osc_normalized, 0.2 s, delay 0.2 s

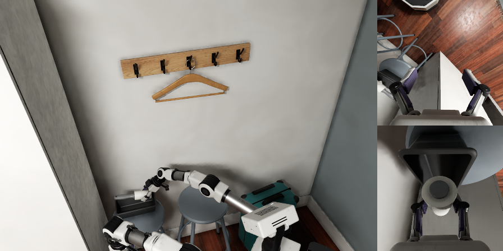R 862 -204 808, 53 39 -75, -67 73 -10, 50. L 564 248 1033, 0 0 -100, 0 100 0, 96. Camera -24 634 2149, 44 -69 -58, -86 -51 -5

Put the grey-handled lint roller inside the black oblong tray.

[0.007, -0.006, -0.004, 0.004, -0.012, 0.004, 0.16, 0.000, 0.000, 0.000, 0.000, 0.000, 0.000, -1.00]
